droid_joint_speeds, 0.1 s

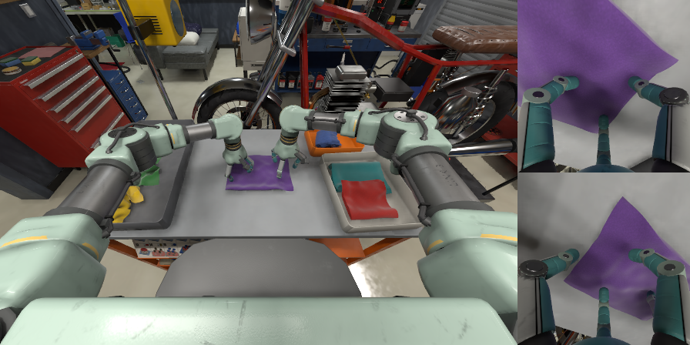R joints 84 20 -102 76 114 -88 -15, 566 -103 925, 0 1 -100, -14 99 1, 81, tips 0 -49 146, 42 25 147, -42 25 147. L joints 77 18 -95 73 107 -93 58, 567 93 896, 1 0 -100, -90 44 -1, 81, tips 0 48 147, 42 -24 147, -42 -24 147. Torso joints 456. Base. Head 0 52. Camera 102 0 1485, 61 0 -79, 0 -100 0

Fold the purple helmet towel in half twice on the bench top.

[-0.07, -0.02, 0.10, -0.05, -0.02, -0.10, -0.65, 0.43, 0.000, 0.000, 0.000, 0.000, 0.000, 0.000, 0.000, 0.000, 0.000, 0.00, 0.00, 0.00, 0.00, 0.00, 0.00, 0.00, 0.42, 0.000, 0.000, 0.000, 0.000, 0.000, 0.000, 0.000, 0.000, 0.000, 0.000, 0.000, 0.000, 0.00, 0.00, 0.00]
